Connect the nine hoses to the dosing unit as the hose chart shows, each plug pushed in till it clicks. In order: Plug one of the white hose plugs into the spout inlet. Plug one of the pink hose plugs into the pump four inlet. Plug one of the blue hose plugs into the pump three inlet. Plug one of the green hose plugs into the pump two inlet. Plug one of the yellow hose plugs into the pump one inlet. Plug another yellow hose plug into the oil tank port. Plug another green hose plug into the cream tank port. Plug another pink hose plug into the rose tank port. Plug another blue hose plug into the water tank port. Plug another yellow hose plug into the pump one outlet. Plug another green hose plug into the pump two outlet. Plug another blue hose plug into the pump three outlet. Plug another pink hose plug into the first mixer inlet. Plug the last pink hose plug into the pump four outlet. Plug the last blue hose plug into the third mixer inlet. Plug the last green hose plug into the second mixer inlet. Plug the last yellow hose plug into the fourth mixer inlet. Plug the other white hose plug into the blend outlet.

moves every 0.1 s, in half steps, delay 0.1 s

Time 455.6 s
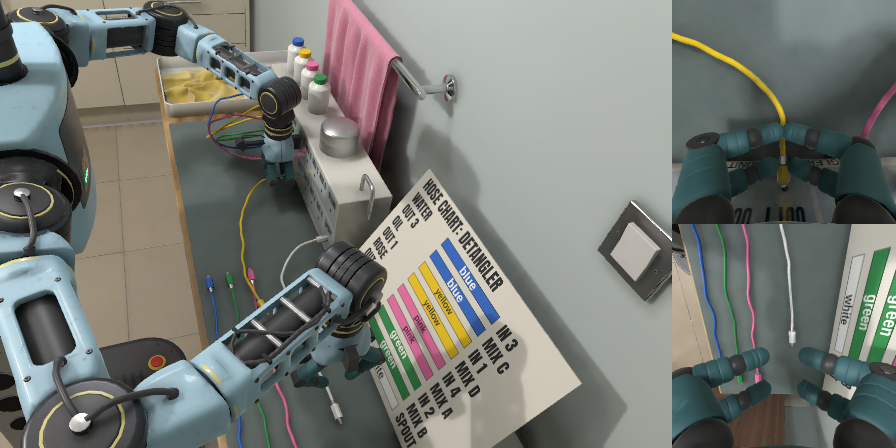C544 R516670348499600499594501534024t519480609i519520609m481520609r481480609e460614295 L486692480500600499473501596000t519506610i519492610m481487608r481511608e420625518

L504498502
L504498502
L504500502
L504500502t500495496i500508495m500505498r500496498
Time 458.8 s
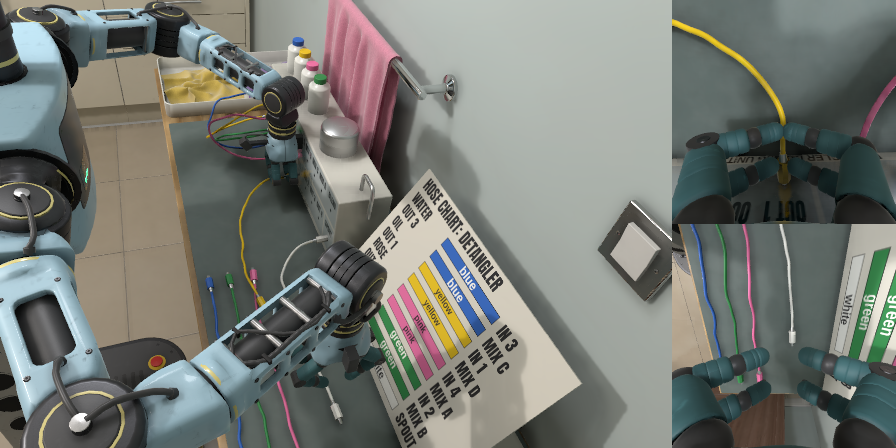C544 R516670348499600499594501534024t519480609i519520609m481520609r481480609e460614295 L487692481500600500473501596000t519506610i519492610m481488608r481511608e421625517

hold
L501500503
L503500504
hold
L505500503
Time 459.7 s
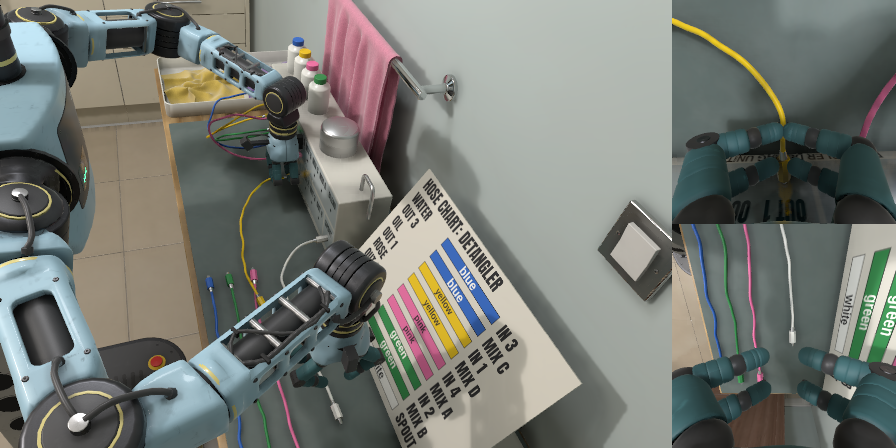C544 R516670348499600499594501534024t519480609i519520609m481520609r481480609e460614295 L488692481500600500473500596000t519506610i519492610m481488608r481511608e422625517

L509498504
L505500504
L503500504
hold
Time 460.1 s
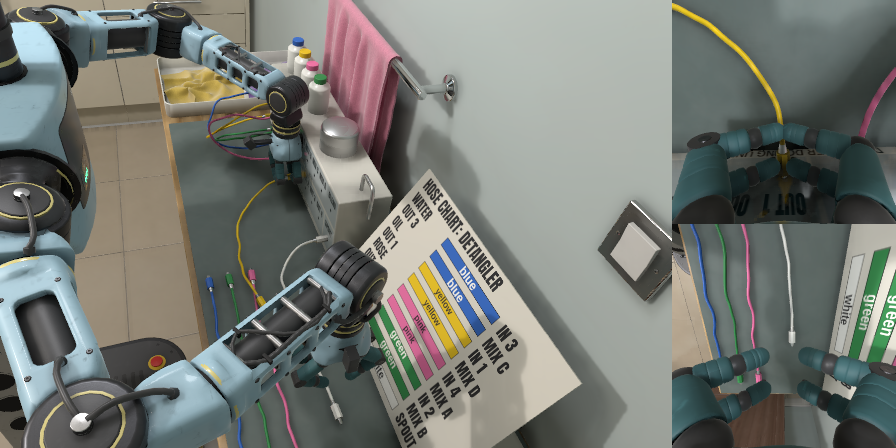C544 R516670348499600499594501534024t519480609i519520609m481520609r481480609e460614295 L490692482500600500473501596000t519505610i519493610m481489607r481510607e423625516

L502502501
hold
hold
hold
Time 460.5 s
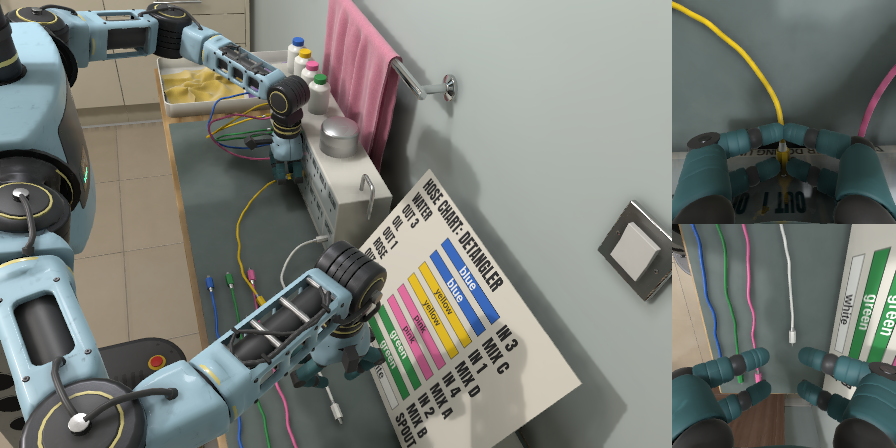C544 R516670348499600499594501534024t519480609i519520609m481520609r481480609e460614295 L490692482500600500473501596000t519505610i519493610m481489607r481510607e423625516

L488500497
L476500491
L463498485500498500500
L458496482i500506496
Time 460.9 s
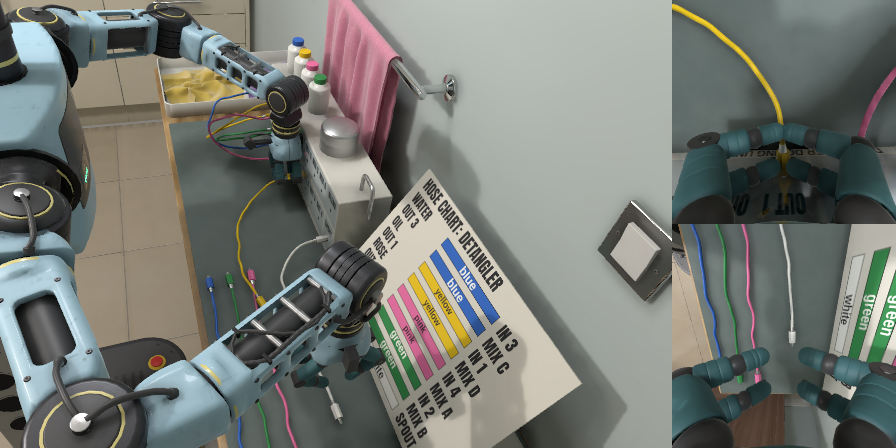C544 R516670348499600499594501534024t519480609i519520609m481520609r481480609e460614295 L489692481500600500473501596000t519505610i519493610m481489607r481510607e422625517

L458494482500496500500t500496497m500503499r500497499
L462492482500496500500i500507496r500497499
L469490481500492500500t500495497i500508495m500503499r500497499
L476484480500488500500t500495496i500508494m500503498r500497498
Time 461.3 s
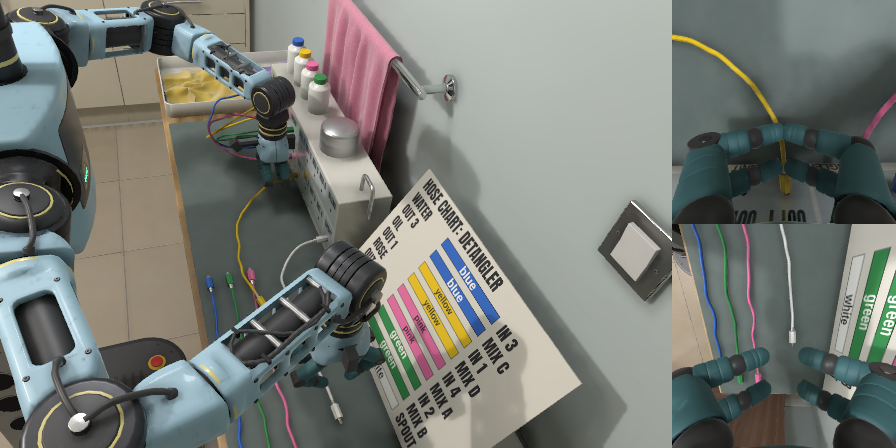C544 R516670348499600499594501534024t519480609i519520609m481520609r481480609e460614295 L482691478501600500471500596000t519505609i519494610m481491607r481508607e418625519

L485474475499482502500i500509494m500503498
L491464469499476502500t500494495i500510493m500503498r500497498
L494452466499468502500m500503498r500497498
L496442467500462500500i500510492m500504498r500496498
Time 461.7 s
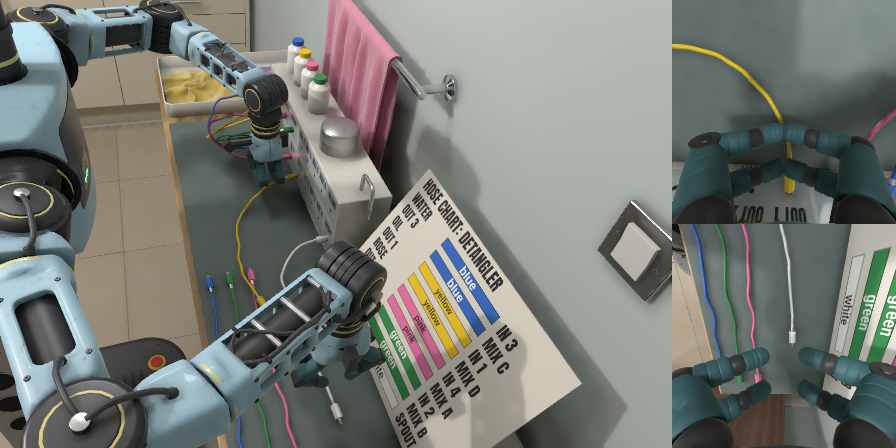C544 R516670348499600499594501534024t519480609i519520609m481520609r481480609e460614295 L479688474501600500462500592000t519505609i519494610m481493606r481506606e418624519

L499434475500460500500t500493495i500511492r500496498
L499430484500458500500i500512491m500504497r500496497e513472495
L503424495500458500500t500493494m500505496r500495496
L505418503500456500500
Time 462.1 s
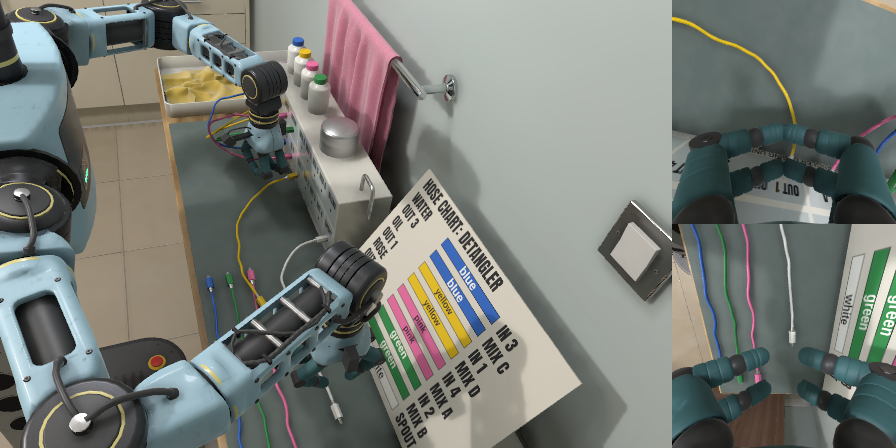C544 R516670348499600499594501534024t519480609i519520609m481520609r481480609e460614295 L479677469501600500442500581000t519505609i519494609m481494606r481506606e421621518

L509414509500456500500
L512414512500456500500
L511416514500456500500
L508424521499456502500
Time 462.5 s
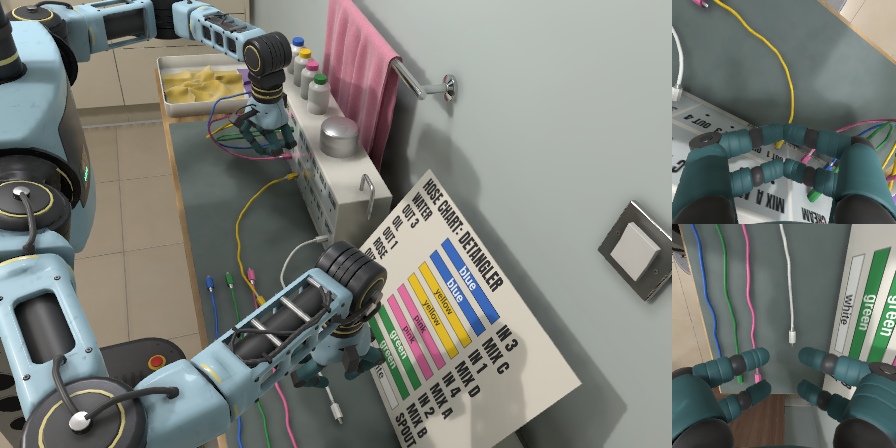C544 R516670348499600499594501534024t519480609i519520609m481520609r481480609e460614295 L480663470501600500423500563000t519505609i519494609m481494605r481505605e422616518

L499432544499456502500
L491438569500454500500e468470520
L483448587500456500500
L477454593500460500500
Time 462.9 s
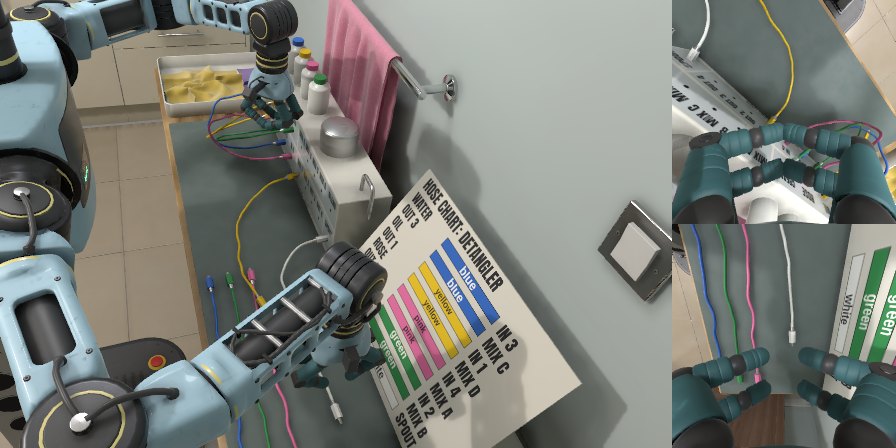C544 R516670348499600499594501534024t519480609i519520609m481520609r481480609e460614295 L481651476500600500409500541000t519505609i519494609m481494605r481505605e421611520

L477466584500470500500
L481474568500478500500
L487486545502486501500
L493496523502492501500
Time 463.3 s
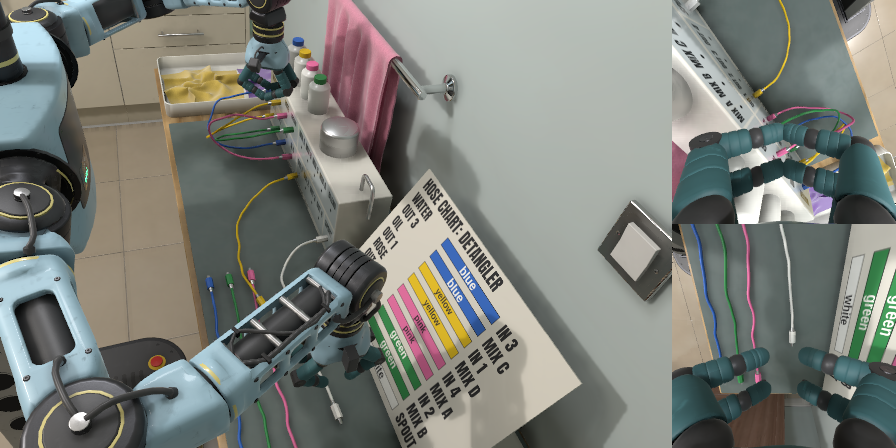C544 R516670348499600499594501534024t519480609i519520609m481520609r481480609e460614295 L478644490501600500402501521000t519505609i519494609m481494605r481505605e412608524

L495510506
L495522493
L494530488
L495532487
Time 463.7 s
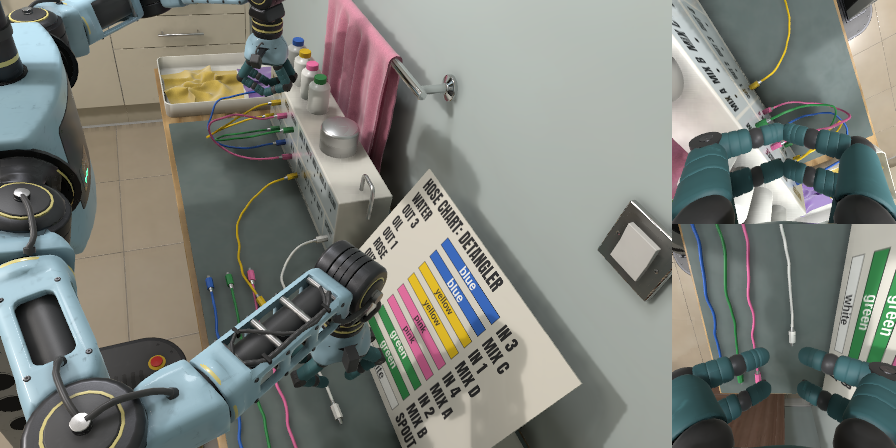C544 R516670348499600499594501534024t519480609i519520609m481520609r481480609e460614295 L477645493500600500402500518000t519505609i519494609m481494605r481505605e411609525

L495524491
hold
hold
L498500499
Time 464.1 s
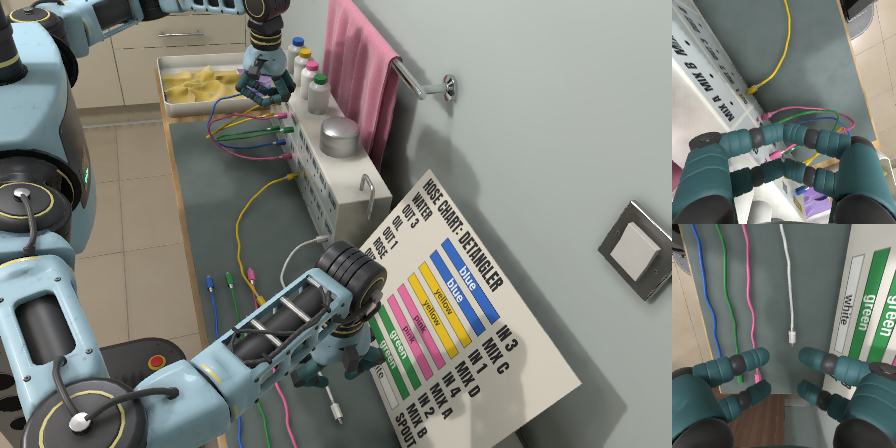C544 R516670348499600499594501534024t519480609i519520609m481520609r481480609e460614295 L477649491500600501402500518000t519505609i519494609m481494605r481505605e411611525

hold
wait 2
L497500492500504500500
L497502483500508500500t500498497i500506494m500500499r500500499
L498504472500512500500t500508499i500495498m500493502r500508502
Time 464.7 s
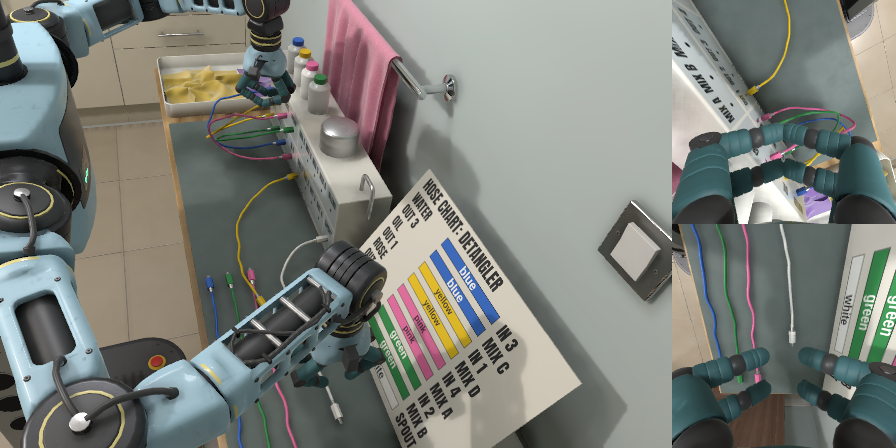C544 R516670348499600499594501534024t519480609i519520609m481520609r481480609e460614295 L477650491500600500402500519000t519505609i519494609m481494605r481505605e411611525

L499506469501516498500t500514500i500487499m500487503r500513503
L501508465501518498500i500486500m500488503r500513503
L500510462500520500500t500508501i500490501
L499512460498522499500r500504501
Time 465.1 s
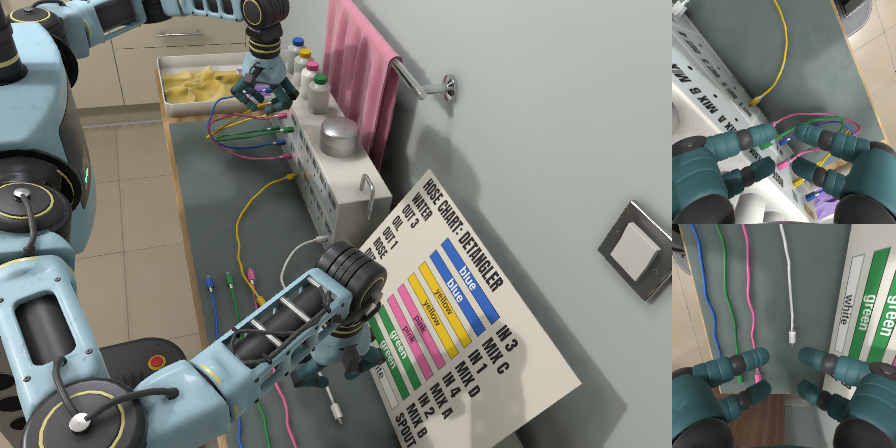C544 R516670348499600499594501534024t519480609i519520609m481520609r481480609e460614295 L477651485501600501404500528018t519517609i519483608m481483608r481517608e413611524

L500516458498524499500
L499518455498528499500e521502488
L499522455500532500500
L498526457500534500500
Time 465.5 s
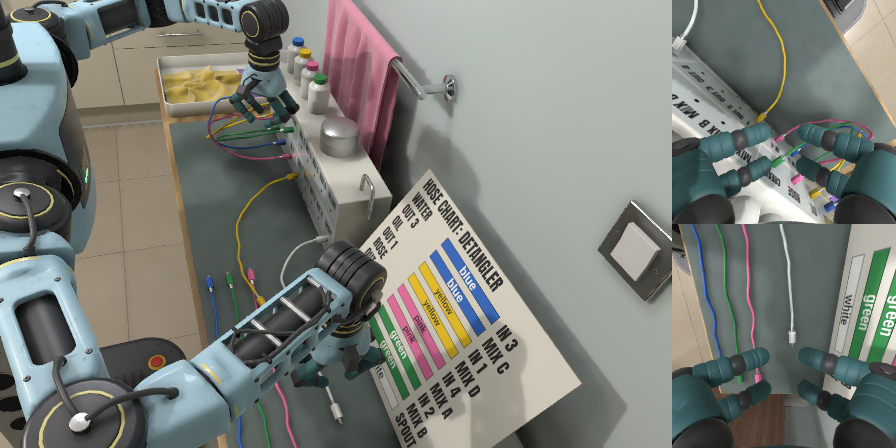C544 R516670348499600499594501534024t519480609i519520609m481520609r481480609e460614295 L477654478501600500409500542022t519519609i519481609m481481609r481519609e417612522

L498534463500538500500
L495540469500540500500
L492546474498544499500
L492554479498544499500
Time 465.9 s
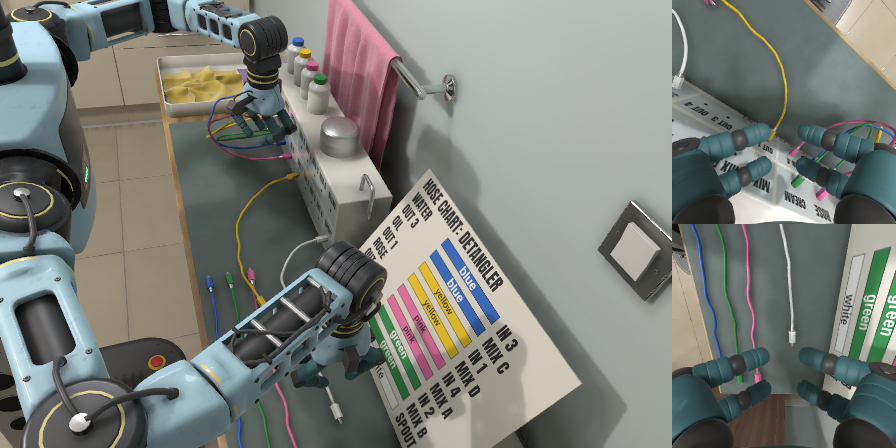C544 R516670348499600499594501534024t519480609i519520609m481520609r481480609e460614295 L477660471500600501421500561022t519519609i519481609m481480609r481519609e420614520

L493560483498546499500
L495566487500544500500
L495570491500544500500
L496572498501540498500
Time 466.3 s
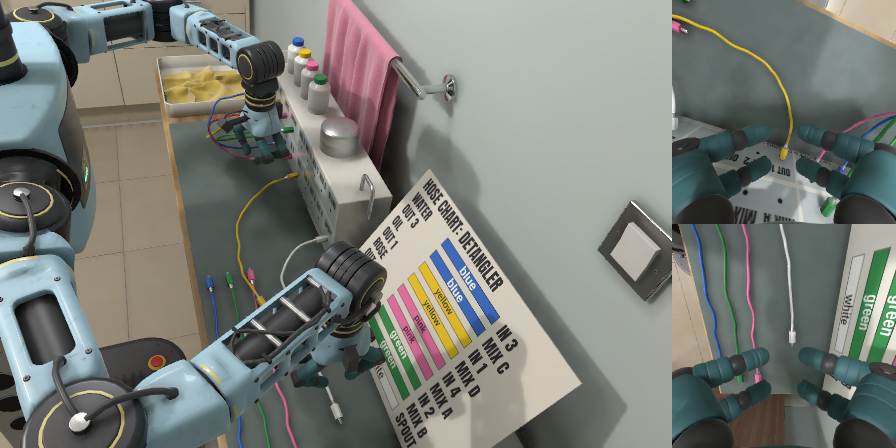C544 R516670348499600499594501534024t519480609i519520609m481520609r481480609e460614295 L477670469500600500440500580022t519519609i519481609m481480609r481519609e420618519

L495572506501536498500
L495572524501530498500e486518507
L497570539500526500500
L503562544498520499500
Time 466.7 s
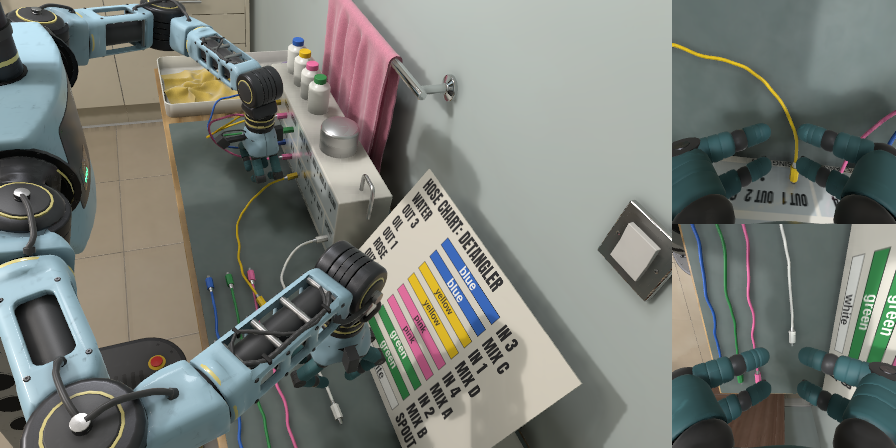C544 R516670348499600499594501534024t519480609i519520609m481520609r481480609e460614295 L477683470501600501459500591022t519519609i519481609m481480609r481519609e419623519

L511550541498516499500
L522536533501510498500
L528526525501506498500
L530516516
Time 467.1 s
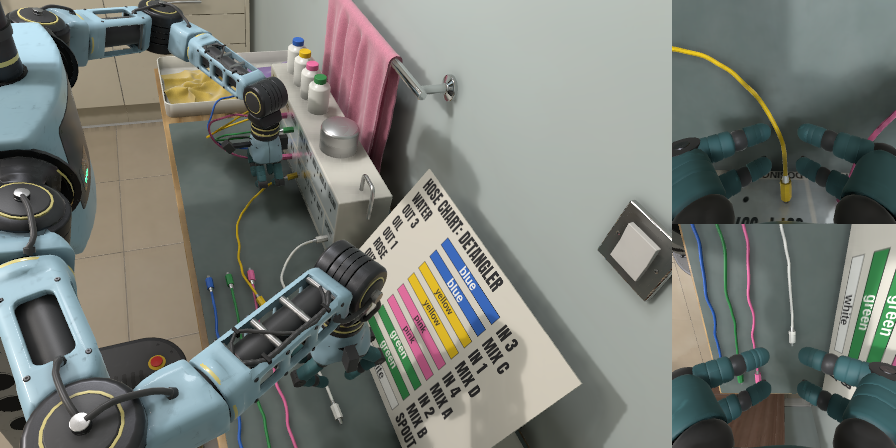C544 R516670348499600499594501534024t519480609i519520609m481520609r481480609e460614295 L480692477500600500467500594022t519519609i519481609m481480609r481519609e417625520

L529508514
L528502511
L524500509
hold
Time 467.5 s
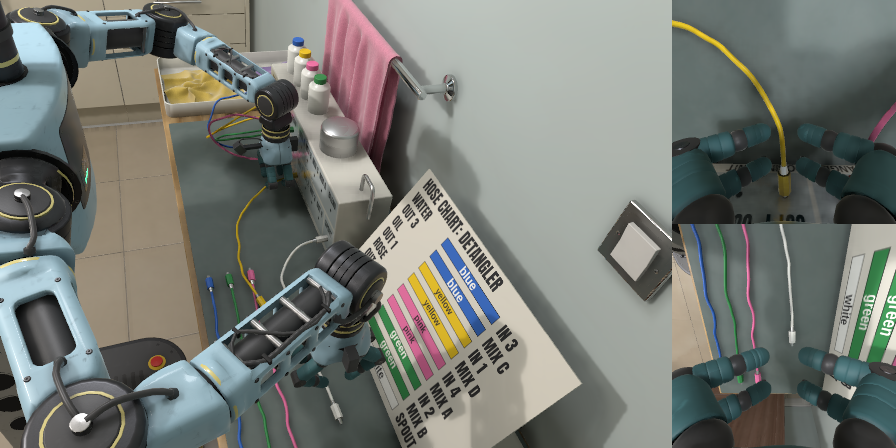C544 R516670348499600499594501534024t519480609i519520609m481520609r481480609e460614295 L485693479501600500468500595022t519519609i519481609m481480609r481519609e420626518

L505500503
hold
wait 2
L501500503503502495500
L505502504504502491500
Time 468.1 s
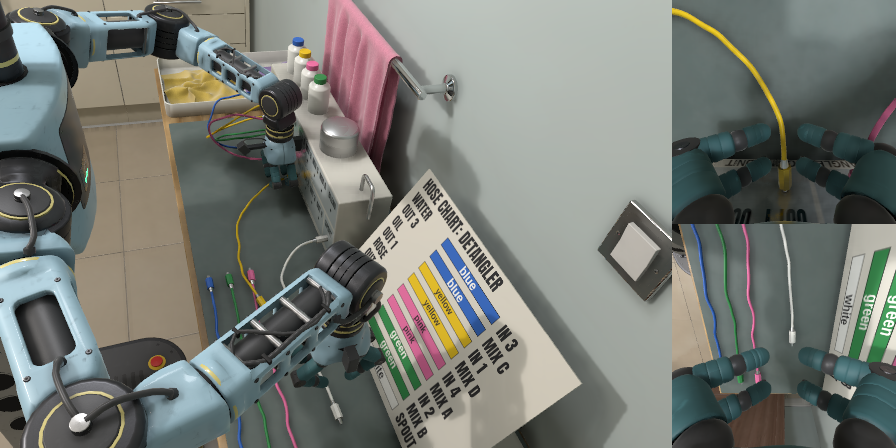C544 R516670348499600499594501534024t519480609i519520609m481520609r481480609e460614295 L486693480501600500468500595022t519519609i519481609m481480609r481519609e421626517

L506504505504502487500
L506504505504500487500
L506504505505500485500
L506504505504500487500
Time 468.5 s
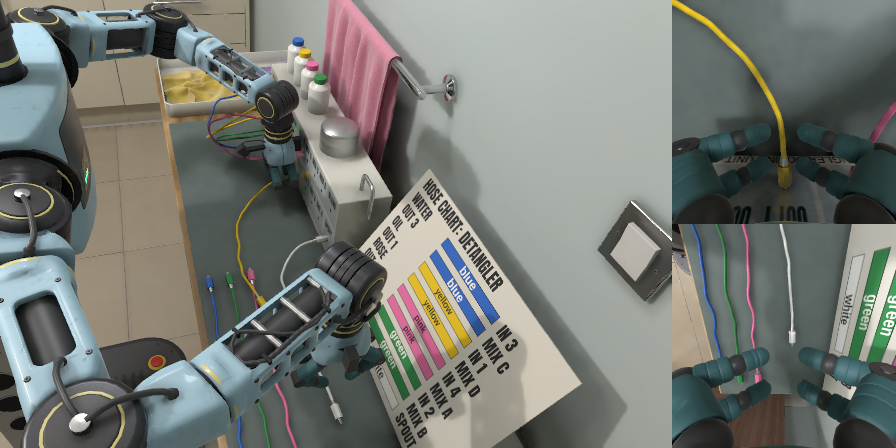C544 R516670348499600499594501534024t519480609i519520609m481520609r481480609e460614295 L488694480507600502469500595022t519519609i519481609m481480609r481519609e420627518

hold
L501502503503500495500
hold
hold
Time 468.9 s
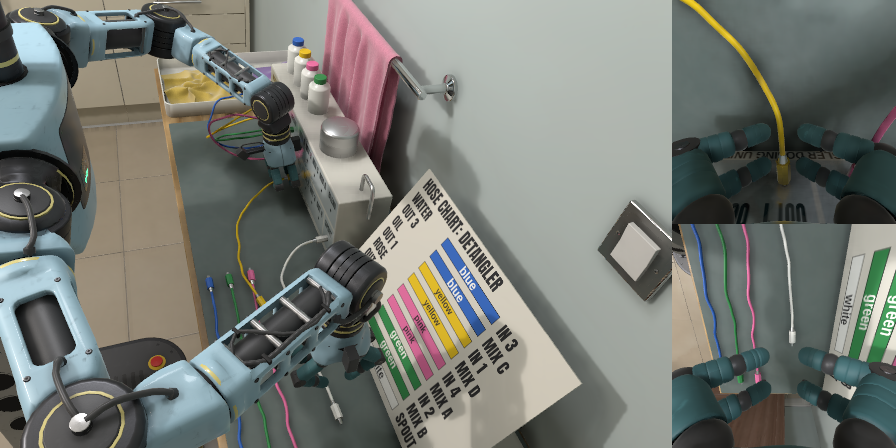C544 R516670348499600499594501534024t519480609i519520609m481520609r481480609e460614295 L489695481513599504468500595022t519519609i519481609m481480609r481519609e419627519

hold
Lt500495500i500505500m500505500r500495500
hold
Lt500495500r500495500
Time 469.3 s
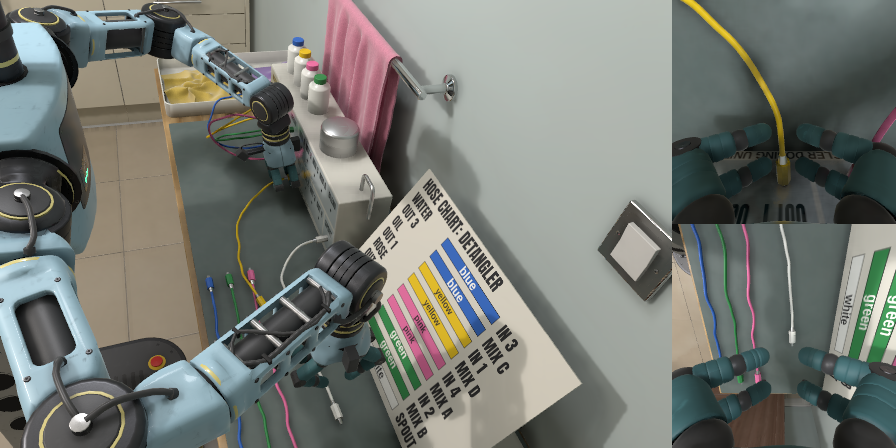C544 R516670348499600499594501534024t519480609i519520609m481520609r481480609e460614295 L489695481514599505468500595018t519517609i519483609m481482609r481517609e419627519

L498498499t500495500i500505500m500505500r500495500
Lt500495500i500505500m500505500r500495500
Lt500495500i500505500m500500501r500498500
Lt500495500i500505500m500499500r500501500
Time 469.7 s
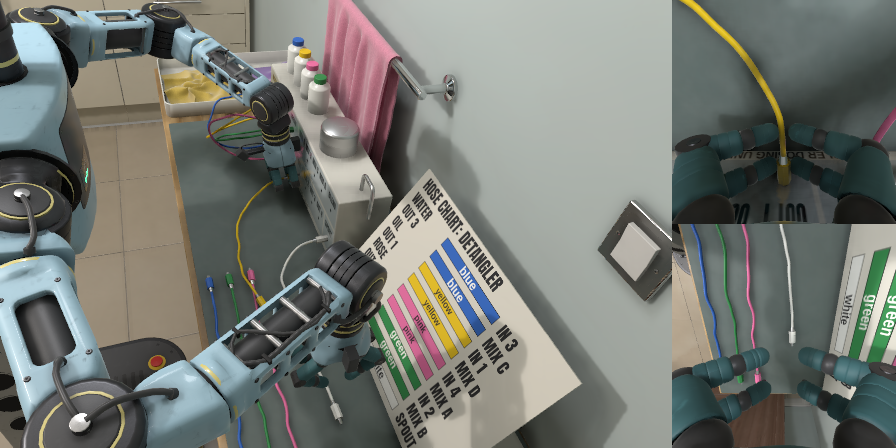C544 R516670348499600499594501534024t519480609i519520609m481520609r481480609e460614295 L489695481514599505468500595006t519511609i519488609m481487609r481513610e419627519

Lt500495500i500505500
L497500501t500495500i500505500
Lt500499499i500502499m500502499r500498499
Lt500497497i500505496m500505498r500494497
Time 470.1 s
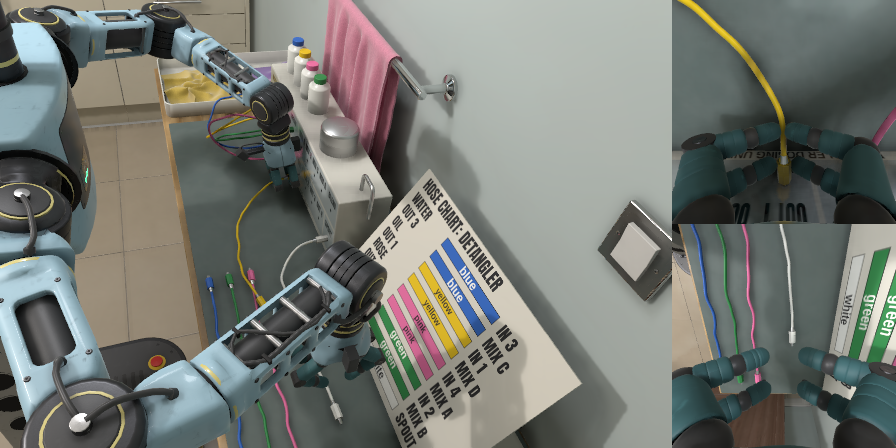C544 R516670348499600499594501534024t519480609i519520609m481520609r481480609e460614295 L489695481514599505468500595002t519508611i519490611m481485609r481515610e419627519

Lt500495495i500508494m500508496r500492496
Li500508494r500492495
Lm500507496
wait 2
L497496501498500504500
L497492501496500509500
L497490501496500513500
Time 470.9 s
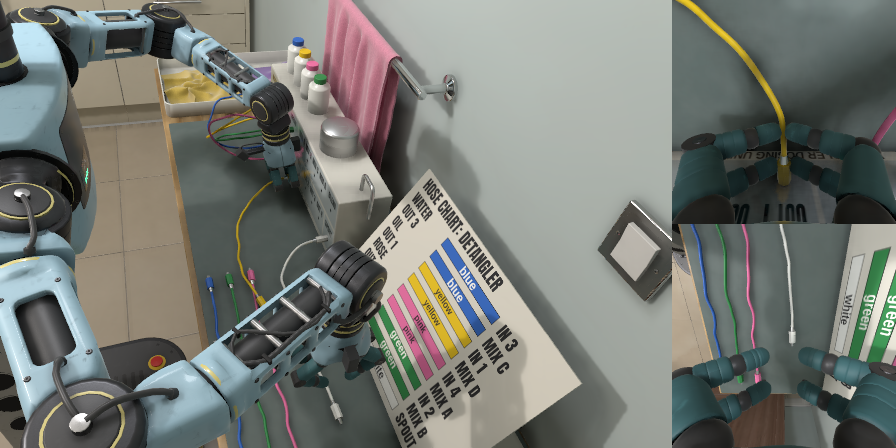C544 R516670348499600499594501534024t519480609i519520609m481520609r481480609e460614295 L489695481513599505468500595001t519508610i519490610m481488609r481513609e419627519

L497490501495500515500
L497490501495500515500
L497490501496500513500
hold
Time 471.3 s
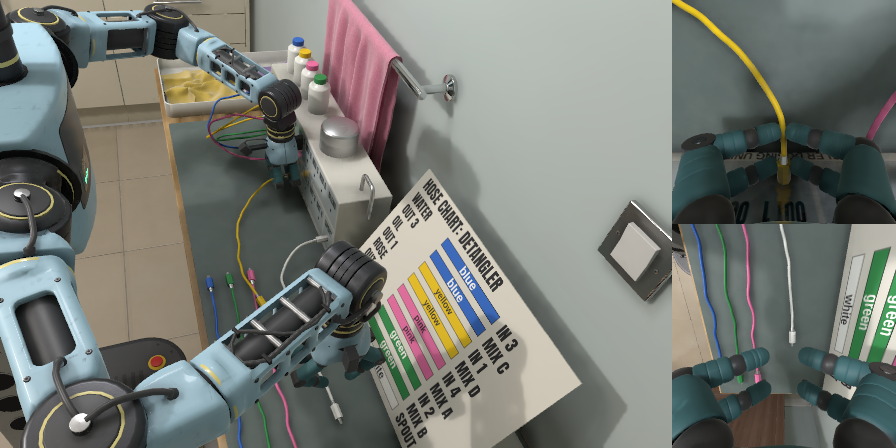C544 R516670348499600499594501534024t519480609i519520609m481520609r481480609e460614295 L489693481504600502469500595001t519508610i519490610m481488609r481513609e421626517

L499494502498500504500
hold
hold
hold
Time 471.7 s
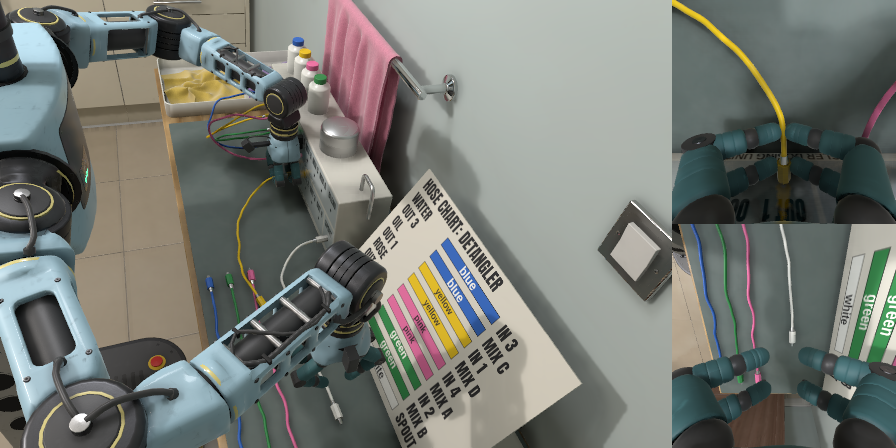C544 R516670348499600499594501534024t519480609i519520609m481520609r481480609e460614295 L488693481501600500469500595001t519508610i519490610m481487609r481513609e422626517

hold
hold
hold
hold
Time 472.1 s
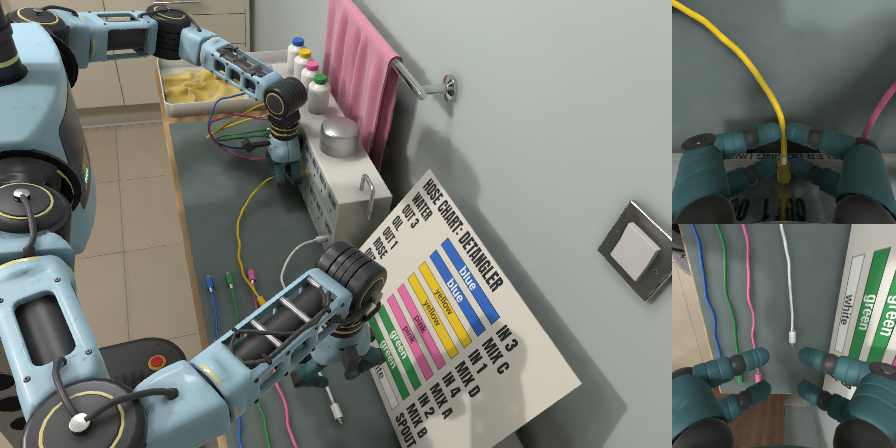C544 R516670348499600499594501534024t519480609i519520609m481520609r481480609e460614295 L489693481500600500469500595001t519508610i519490610m481487609r481513609e422626517

hold
Lt500494496
L500500500502500496500t500492494i500511492m500510493r500489493
L500502500502500492500i500512491m500511492r500488492
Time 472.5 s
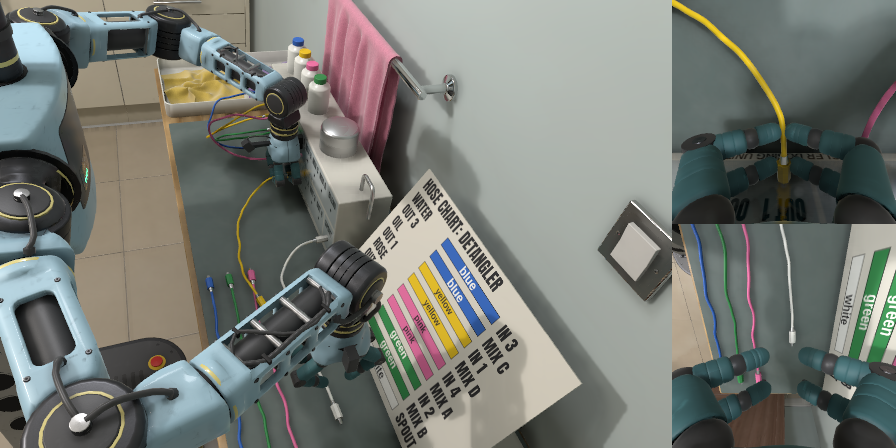C544 R516670348499600499594501534024t519480609i519520609m481520609r481480609e460614295 L489693481501600500469500595001t519508610i519490610m481487609r481513609e422626517

L500502500502500492500
L501500503
L503500504
L505500503501500498500
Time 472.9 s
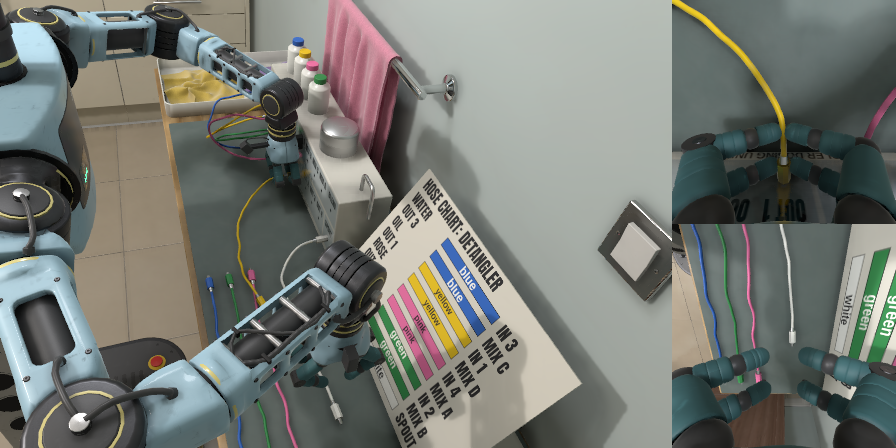C544 R516670348499600499594501534024t519480609i519520609m481520609r481480609e460614295 L489693481504600501469500595001t519508610i519490609m481488609r481512609e421626517

L507500503
L507498503
L507498503
L507498503
L509498504
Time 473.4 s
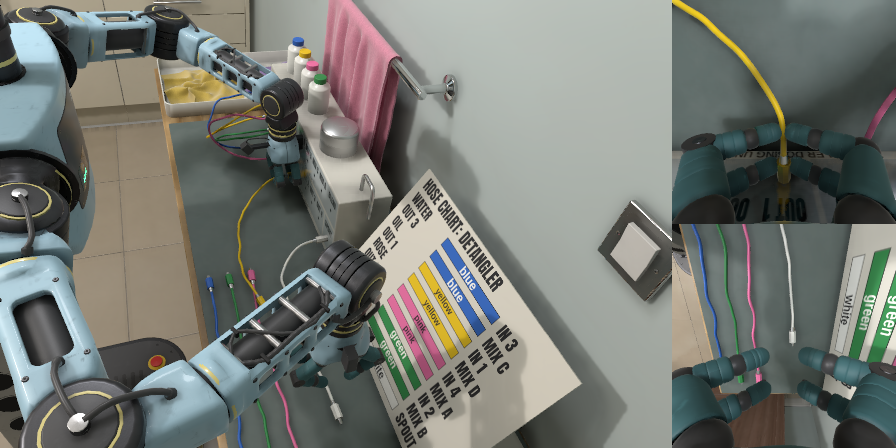C544 R516670348499600499594501534024t519480609i519520609m481520609r481480609e460614295 L489693481505600502469500595001t519508610i519490609m481488609r481512609e421627517

L511498505
hold
L509498504
hold
